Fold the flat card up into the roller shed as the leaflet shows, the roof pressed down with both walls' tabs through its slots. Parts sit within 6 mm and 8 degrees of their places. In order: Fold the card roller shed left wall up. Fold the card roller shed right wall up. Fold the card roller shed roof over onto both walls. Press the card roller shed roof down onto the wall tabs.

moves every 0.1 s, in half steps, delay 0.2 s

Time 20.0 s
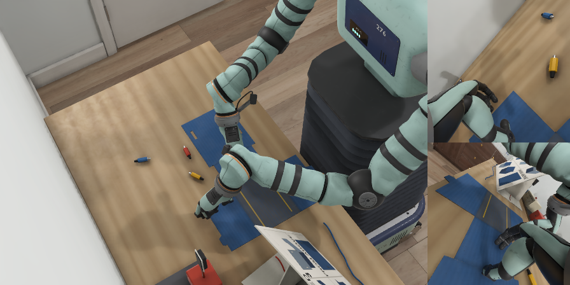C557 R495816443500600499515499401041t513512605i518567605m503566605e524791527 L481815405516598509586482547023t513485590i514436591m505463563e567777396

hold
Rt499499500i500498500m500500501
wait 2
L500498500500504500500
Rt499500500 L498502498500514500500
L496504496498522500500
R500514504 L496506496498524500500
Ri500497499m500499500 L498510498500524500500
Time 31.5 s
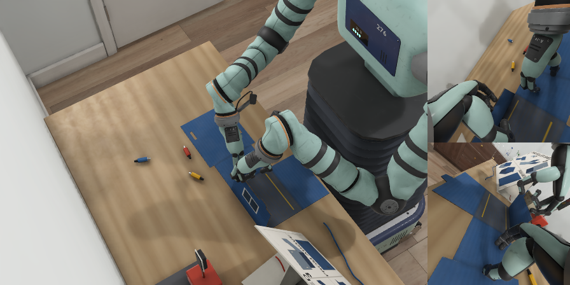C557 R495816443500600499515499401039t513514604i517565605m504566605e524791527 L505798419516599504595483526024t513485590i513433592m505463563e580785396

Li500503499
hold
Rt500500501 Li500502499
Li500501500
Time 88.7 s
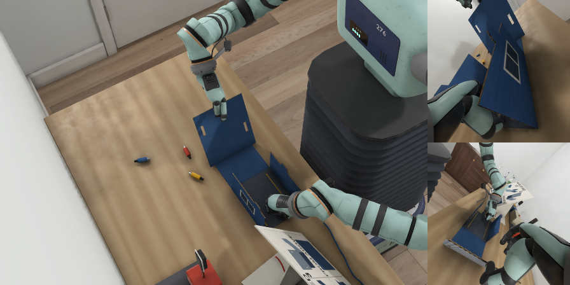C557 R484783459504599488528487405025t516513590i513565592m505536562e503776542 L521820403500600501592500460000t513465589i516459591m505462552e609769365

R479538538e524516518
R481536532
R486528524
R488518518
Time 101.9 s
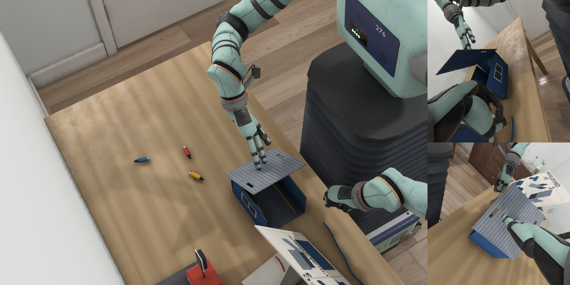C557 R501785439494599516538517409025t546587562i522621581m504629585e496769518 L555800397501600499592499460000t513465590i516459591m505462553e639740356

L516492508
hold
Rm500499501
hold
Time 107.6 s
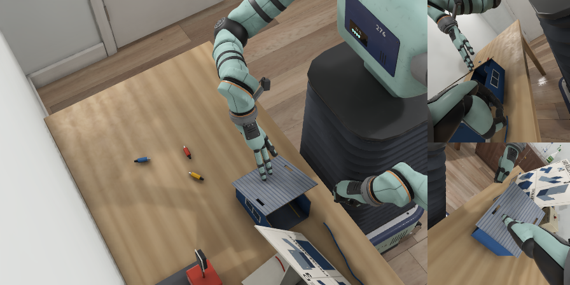C557 R504786434488595528537530412024t546587562i522621581m504628587e495764508 L559799399501600500592499460000t513465590i516459591m505462553e642735356

R504508500m500502495
R504508500m500499499
R504506498m500499499
R504506498m500499500
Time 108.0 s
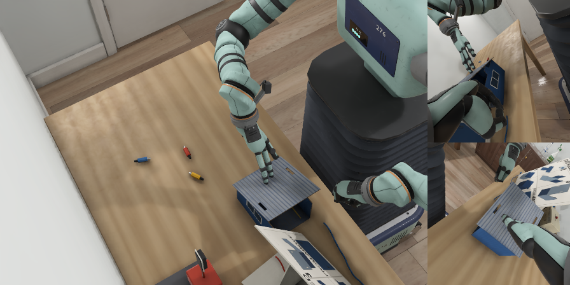C557 R505788433488595528537530412026t546587562i522621581m504631581e496765508 L559799399501600500592499460000t513465590i516459591m505462553e642735356

R502506500m500499501
R502506500m500500502
Rm500499503
R500500502
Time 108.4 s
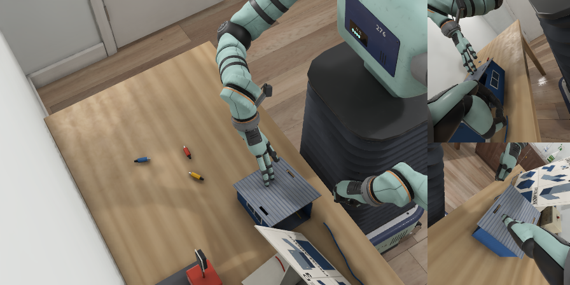C557 R505790432488595528537530412025t546587562i522621581m504630581e497766507 L559799399501600500592499460000t513465590i516459591m505462553e642735356

Rm500499502
Rm500499503
hold
hold
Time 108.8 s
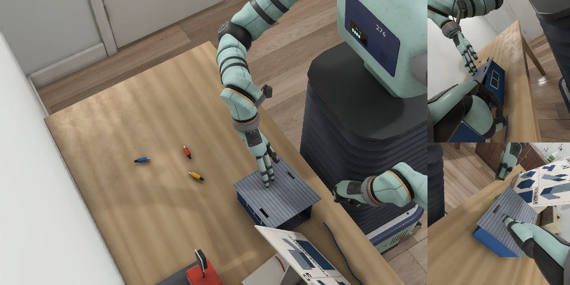C557 R505791432488595528537530412025t546587562i522621581m504630583e497767507 L559799399501600500592499460000t513465590i516459591m505462553e642735356

Rm500498503
hold
Rm500497503
hold
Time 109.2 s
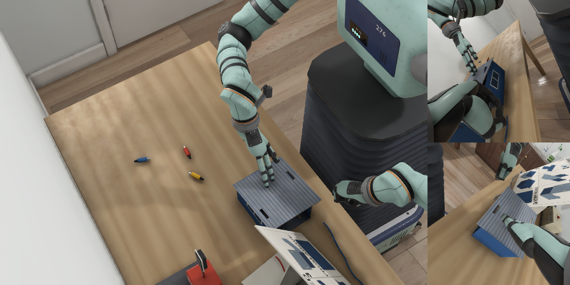C557 R505791432488595528537530412025t546587562i522621581m504630585e497767507 L559799399501600500592499460000t513465590i516459591m505462553e642735356

Rm500499502
Rm500499501
hold
Rm500499501
hold
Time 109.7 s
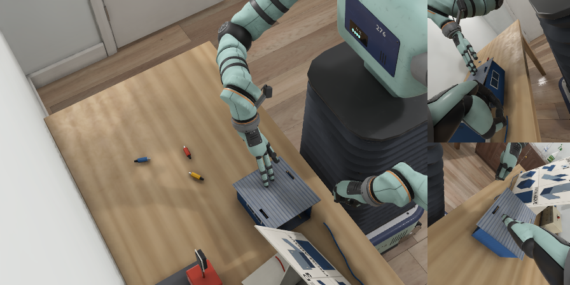C557 R505791432488595528537530412024t546587562i522621581m504628586e497767507 L559799399501600500592499460000t513465590i516459591m505462553e642735356

hold
Rm499499501
hold
R502500502
R502502502
R500502502
R500502502
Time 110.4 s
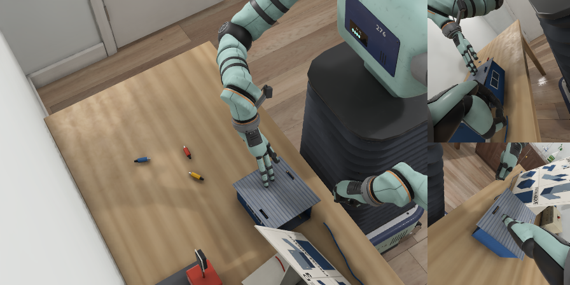C557 R506791432488595528537530412024t546587562i522621581m503628586e497767507 L559799399501600500592499460000t513465590i516459591m505462553e642735356

R500502502
R500502504m500500501
R500502504
R500502502m500499500
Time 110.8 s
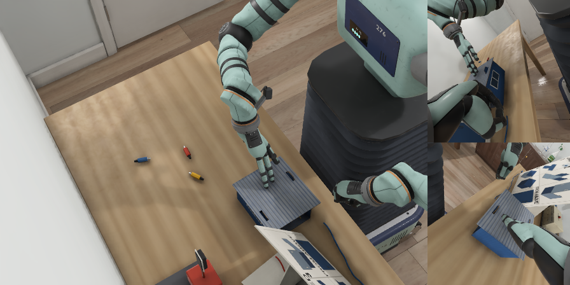C557 R505792431488595528537530412024t546587562i522621581m503629586e498767507 L559799399501600500592499460000t513465590i516459591m505462553e642735356

R500502502m500498502
R502504502m500499501
R502504504m500499501
R500504504m500498502
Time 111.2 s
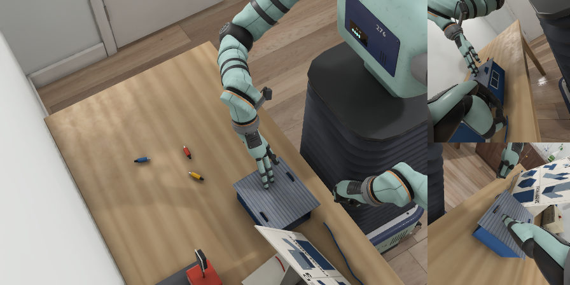C557 R505793432488595528537530412025t546587562i522621581m504630585e498768507 L559799399501600500592499460000t513465590i516459591m505462553e642735356

R500496502
hold
Rm500497503
Rm500497503
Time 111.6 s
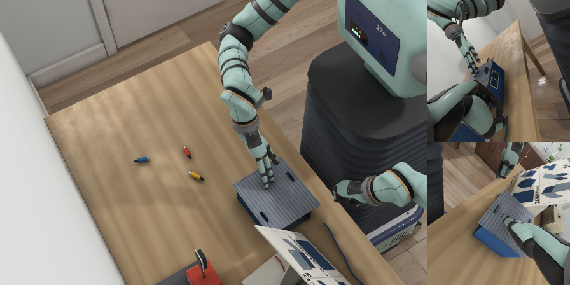C557 R505793432488596527537530412025t546587562i522621581m504630584e498768508 L559799399501600500592499460000t513465590i516459591m505462553e642735356

Rm500497503
Rm500498503
hold
Rm500498503
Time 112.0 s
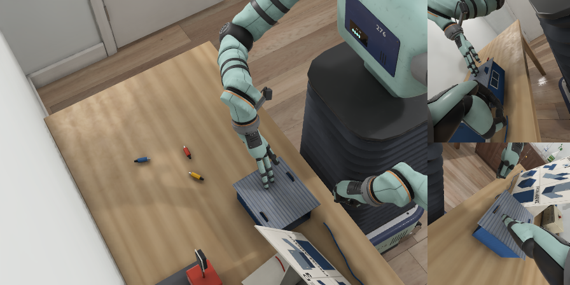C557 R505793432488595527537530412025t546587562i522621581m504629585e498768508 L559799399501600500592499460000t513465590i516459591m505462553e642735356

hold
Rm500497503
hold
Rm500497503
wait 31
R500502504
hold
hold
R500502502m500497504
hold
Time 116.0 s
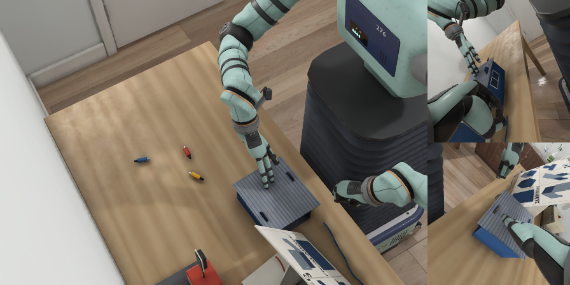C557 R505793432488596527537529412025t546587562i522621581m504629585e498768508 L559799399501600500592499460000t513465590i516459591m505462553e642735356

hold
R500504502m500497504
Rm500498503
Rm500498503
Rm500497504
hold
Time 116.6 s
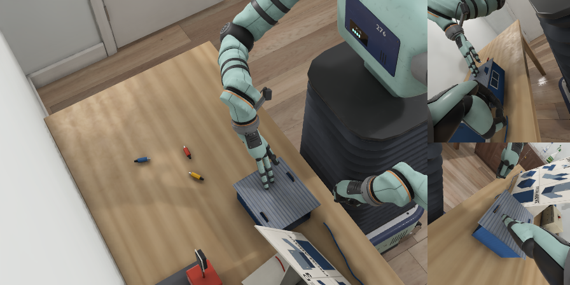C557 R505793432489596526537529412025t546587562i522621581m504630585e498769508 L559799399501600500592499460000t513465590i516459591m505462553e642735356

hold
hold
Rm500496504
hold
Rm500497503
Rm500497504
R500504504m499498503
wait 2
Rm500498502
hold
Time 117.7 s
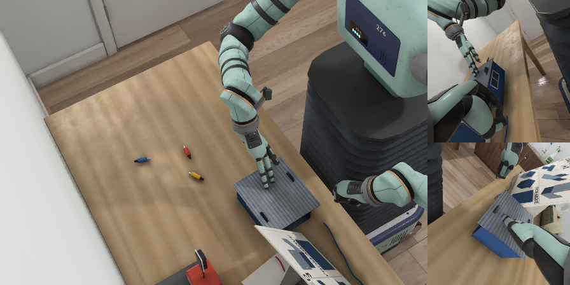C557 R506793432489596526538528412025t546587562i522621581m503629586e499769508 L559799399501600500592499460000t513465590i516459591m505462553e642735356

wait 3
Rm500497502
Rm500497501
hold
Rm500498500
Rm500498501
Rm500496503
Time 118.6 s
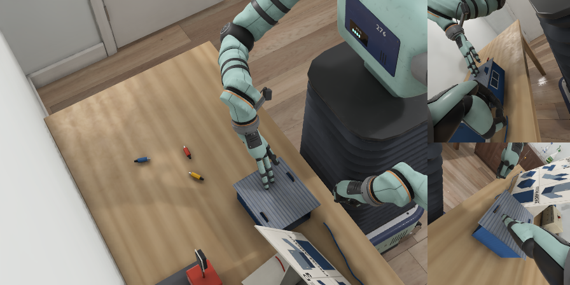C557 R505794432489596526538529412025t546587562i522621581m504630583e499769508 L559799399501600500592499460000t513465590i516459591m505462553e642735356

Rm500496504
Rm500496505
hold
Rm500496506
R500498504
R500496504m500495506
R500496502m500495506
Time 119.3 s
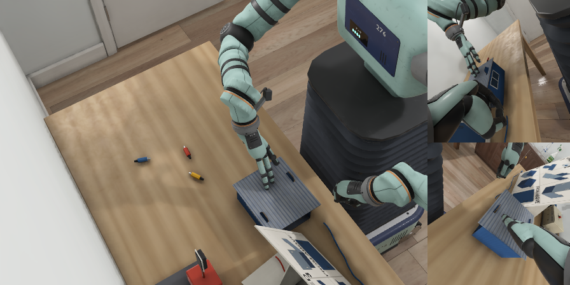C557 R506794432489596527537529412025t546587562i522621581m504630583e498769508 L559799399501600500592499460000t513465590i516459591m505462553e642735356

R500496502m500497504
R500496504m500497504
R500494504m500496504
R500492502
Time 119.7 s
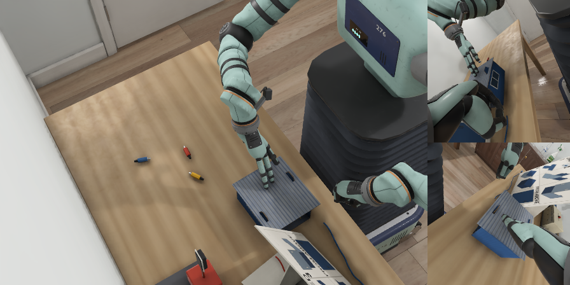C557 R505793431488596527537529412024t546587562i522621581m504628586e498768508 L559799399501600500592499460000t513465590i516459591m505462553e642735356

R500492502m500497503
R500492502m500498503
Rm500501500
R502496504m500503497
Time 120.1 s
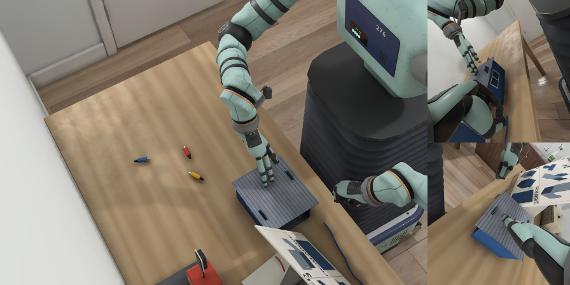C557 R505792432488595528537530412023t546587562i522621581m503625589e497767507 L559799399501600500592499460000t513465590i516459591m505462553e642735356

Rm500504496
hold
hold
Rm500501498
hold
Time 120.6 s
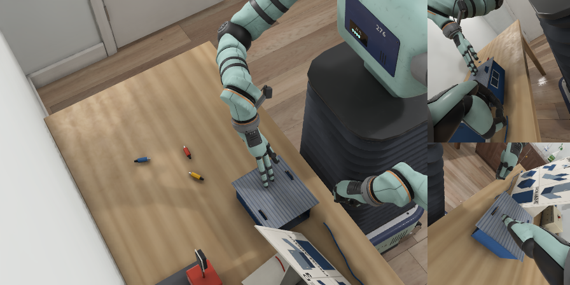C557 R505791432488595528537530412025t546587562i522621581m503629586e497767507 L559799399501600500592499460000t513465590i516459591m505462553e642735356

hold
Rm500501498
Rm500501499
Rm500502497
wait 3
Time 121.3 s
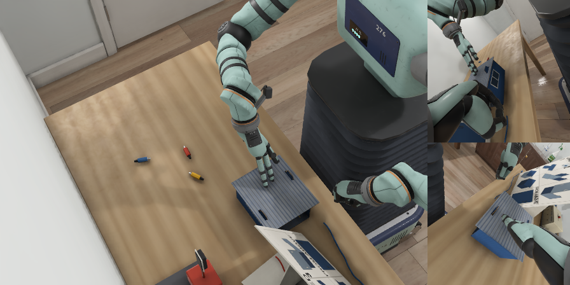C557 R505791432488595528537530412024t546587562i522621581m503628587e497767507 L559799399501600500592499460000t513465590i516459591m505462553e642735356

Rm500502497
hold
hold
Rm500502497
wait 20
R500496502
R502488502e486472504 L500488502e498488498
R502472502500500502500e472434510 L500472502e496468498
R500456504e474410512 L502458504e498454500
R502448504498500500500e480404512 L504450504498500502500e498446500
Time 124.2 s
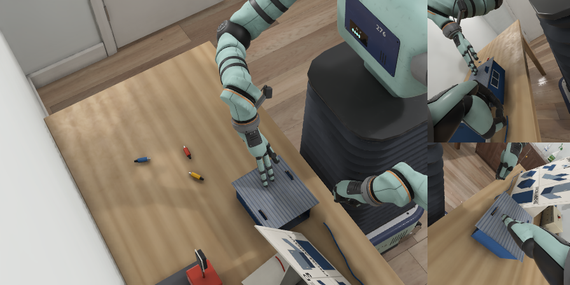C557 R505791432488595528537531412024t546587562i522621581m503627588e496764508 L559798399501600500592499460000t513465590i516459591m505462553e642734356

R502444504e484406508 L502444502e498444500
R500450502e492418506 L502450502e498452500
R500456502e498430504 L500456502e498458502
R500458502e500436502 L500458502e498460502
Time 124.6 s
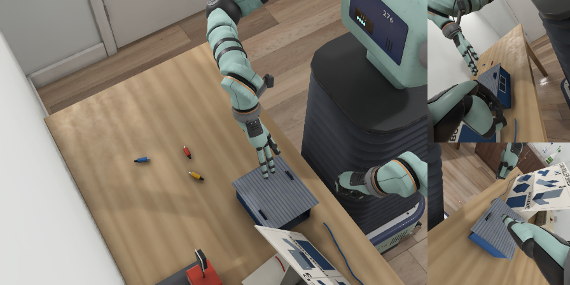C557 R506780432487595528537531412024t546587562i522621581m503627588e490743510 L559787399500600499592500460000t513465590i516459591m505462553e641722356

R500462502e502440502 L500460502e498462502
R500464502e502440502 L502462502500500498500e498464502
R502466504e502440502 L502466504e498466502
R502478504e502448500 L500476504e496474502
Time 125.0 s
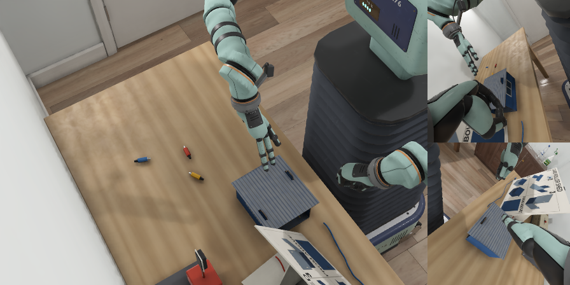C557 R505771431487595528537530412024t546587562i522621581m503627588e490728511 L559778399500600499592500460000t513465590i516459591m505462553e641713356

R500492502500500498500 L500490502500500500500
R500498502
R500498502500500500500
hold
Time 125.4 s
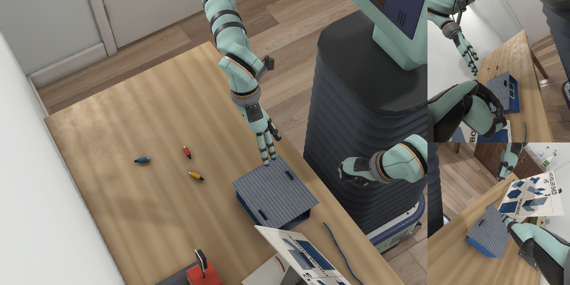C557 R506766432488595528537530412024t546587562i522621581m503627588e490718511 L559774399501600499592499460000t513465590i516459591m505462553e641707356

hold
hold
hold
hold
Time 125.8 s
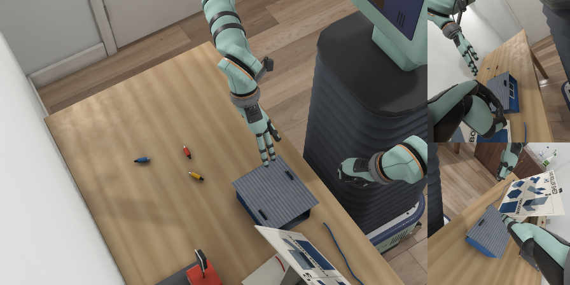C557 R505767431488595528537530412024t546587562i522621581m503627588e490718511 L559774399501600499592499460000t513465590i516459591m505462553e641707356

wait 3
Rm500502497
hold
R500496504
hold
Rm500502497
hold
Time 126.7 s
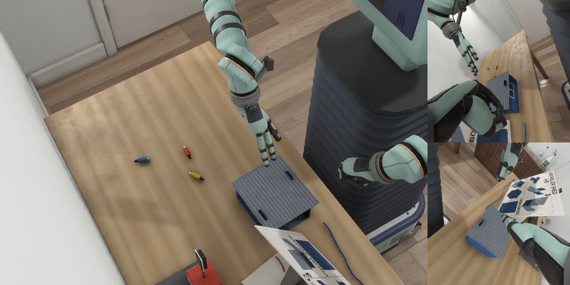C557 R505766432488595528537530412024t546587562i522621581m503627588e490718511 L559774399501600499592499460000t513465590i516459591m505462553e641707356

hold
R500496510
R496494518 Lt504485489i503514488m500500502
R494494522 Lt503496496i501502496m500500505
R492496524 Lt502500500i500498500m500500506
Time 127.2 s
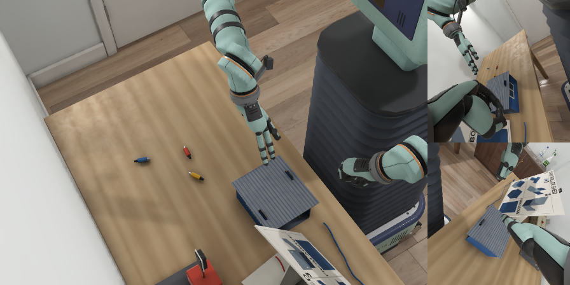C557 R505766433488595528537530412023t546587562i522621581m503627589e490718512 L559774399501600499592499460000t513465590i516459591m505462553e641707356

R492496526 Lt502507501i499491501m500500505
R492494528 Lt501504501i499496501m500500504
R492492528 Lt500508501i498492500m500501503
R490492528 Lt500503500i499498500
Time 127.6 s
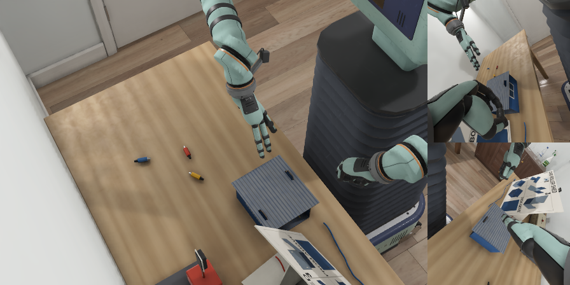C557 R503766438488595528537530412023t546587562i522621581m503627589e489718517 L559774399501600499592499460000t515468590i516453592m505463560e641707356

R490494528 Lt500507500i499493500
R489494530 Lt500502500i500498500
R489494530 Lt499507501i499493500
R492494528 Lt500503500i500497500
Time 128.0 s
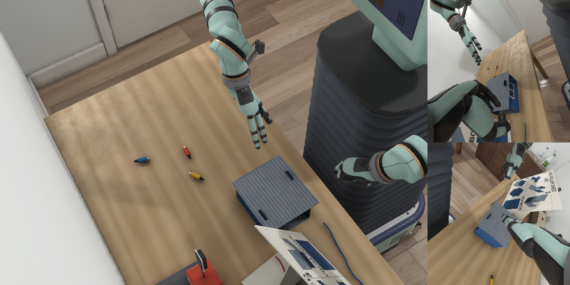C557 R501765443488595528537530412023t546587562i522621581m503627589e488717522 L559774399501600499592499460006t515474590i515447592m505464562e641707356

R492494526 Lt499508501i499492500
R492494524 Lt499511500i499489500
R494494522 Lt498515503i498485503
R496496518 Lt499516508i499483510
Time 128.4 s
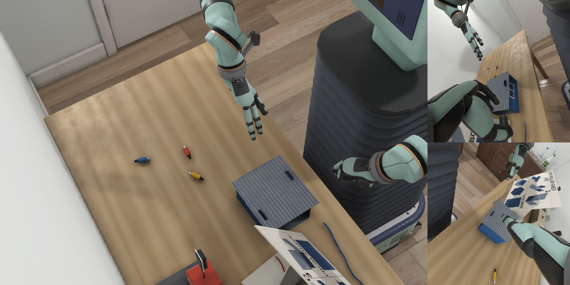C557 R499764448488595528537530412023t546587562i522621581m503627589e487716528 L559774399501600499592499460013t514479591i514442592m505464562e641707356

R496496510 Lt499515512i499483513
Lt502517509i500486508
R500498502 Lt501513504
R502498502 Lt500508500i501496499
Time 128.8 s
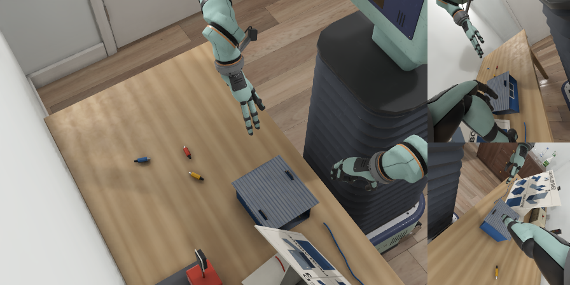C557 R497764452488595528537530412024t546587562i522621581m503627589e487715532 L559774399501600499592499460047t513500602i512417604m505464562e641707356

hold
hold
hold
hold
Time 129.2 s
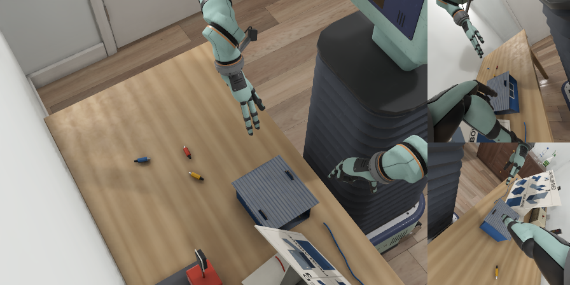C557 R497764452488595528537530412024t546587562i522621581m503627589e487715532 L559774399501600499592499460060t513510603i513412604m505464562e641707356

hold
hold
hold
hold
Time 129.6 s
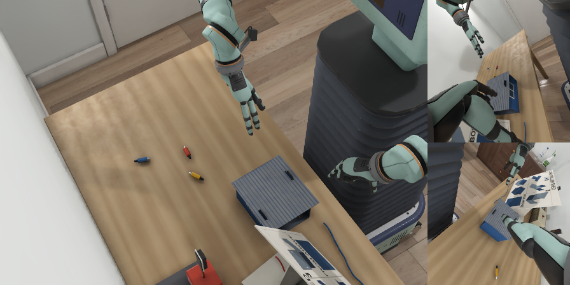C557 R497764452488595528537530412024t546587562i522621581m503627588e487715532 L559774399501600499592499460061t513511603i513411604m505464562e641707356

hold
hold
hold
hold
hold
hold
hold
hold
hold
hold
hold
hold
hold
hold
Rm500502497
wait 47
Rm500501498
hold
Rm500502497
Rm500502497
hold
hold
hold
hold
hold
hold
hold
hold
hold
hold
hold
hold
hold
hold
hold
hold
hold
hold
hold
hold
hold
hold
hold
hold
hold
hold
hold
hold
hold
hold
hold
hold
hold
hold
hold
hold
hold
hold
hold
hold
hold
hold
hold
hold
Rm500502497
hold
hold
hold
hold
hold
hold
hold
hold
hold
hold
hold
hold
hold
hold
hold
hold
hold
hold
hold
hold
hold
hold
hold
hold
hold
hold
hold
hold
hold
hold
hold
hold
hold
hold
hold
hold
hold
hold
hold
hold
hold
hold
hold
hold
Rm500502497
hold
hold
hold
Rm500502497
hold
hold
hold
hold
hold
hold
hold
hold
hold
hold
hold
hold
hold
hold
hold
hold
hold
hold
hold
hold
hold
hold
hold
hold
hold
hold
hold
hold
hold
hold
hold
hold
hold
hold
hold
hold
hold
done
